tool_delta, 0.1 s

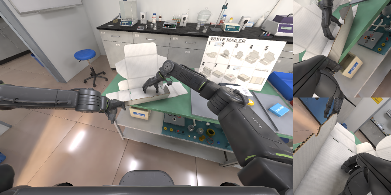R 30 457 462, -1 100 1, -100 -1 2, 66, tips 13 0 105, 17 78 105, 3 79 105, -11 79 102, -23 79 90. L -141 430 269, -4 100 -9, -43 -10 -90, 81, tips 13 11 103, 17 -86 105, 3 -89 105, -10 -90 102, -24 -88 86. Base. Head 0 48. Camera 1271, 0 74 67, 100 0 0

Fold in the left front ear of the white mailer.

R500499512501501500485t501508500i500500500m500499502r500500500l500501499 L486483512509501494500t499500499i500497499m500501500r500501500l500500500 B500500500 E499500
